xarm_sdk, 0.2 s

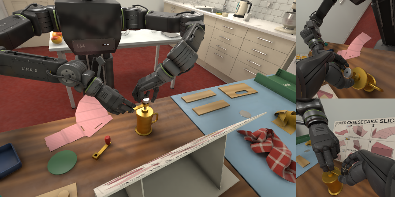R 523 70 957, -23 67 -71, 94 33 0, 23, tips 13 22 105, 20 57 105, 5 57 105, -8 34 56, -18 33 51. L 513 135 961, 0 0 -100, 37 93 0, 34, tips 13 -16 105, 20 -62 105, 5 -62 105, -8 -34 55, -18 -33 50. Base. Camera 957 -39 1316, -74 30 -59, 33 94 7
right.set_servo_cartesian([523.0, 70.4, 957.4, 180.0, -44.9, 109.3])
right.set_gripper_position(239)
right.move_thumb(12.6, 21.7, 104.6)
right.move_index(20.0, 56.8, 105.0)
right.move_middle(5.3, 57.1, 105.1)
right.move_ring(-8.5, 33.7, 56.0)
right.move_little(-18.1, 32.8, 50.5)
left.set_servo_cartesian([512.6, 134.9, 960.8, 179.8, -0.2, 158.3])
left.set_gripper_position(354)
left.move_thumb(12.6, -16.0, 104.5)
left.move_index(19.8, -62.2, 105.3)
left.move_middle(5.4, -62.1, 104.8)
left.move_ring(-8.5, -33.8, 55.2)
left.move_little(-17.6, -33.3, 49.5)
base.move(0.0, 0.0, 0.0)

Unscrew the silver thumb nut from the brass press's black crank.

right.set_servo_cartesian([522.9, 70.3, 957.4, 180.0, -44.9, 109.3])
right.set_gripper_position(238)
right.move_thumb(12.0, 21.3, 104.6)
right.move_index(19.9, 56.8, 105.8)
right.move_middle(5.3, 57.2, 105.1)
right.move_ring(-8.6, 34.2, 55.6)
right.move_little(-17.7, 33.6, 50.1)
left.set_servo_cartesian([512.5, 135.1, 960.8, 179.9, -0.2, 158.8])
left.set_gripper_position(273)
left.move_thumb(12.6, -21.0, 104.5)
left.move_index(19.8, -57.2, 105.3)
left.move_middle(5.4, -58.1, 104.9)
left.move_ring(-8.5, -33.8, 54.7)
left.move_little(-18.2, -33.3, 49.1)
base.move(-0.1, -0.1, 0.0)
